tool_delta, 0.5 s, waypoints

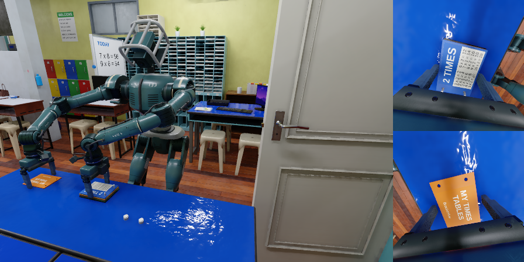R -715 527 786, 0 100 0, -25 0 -97, 104. L -407 511 704, 0 100 0, 26 0 97, 89. Base. Camera 540, 0 33 94, 100 -1 0

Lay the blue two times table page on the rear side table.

R500500490 L500500489500500500495
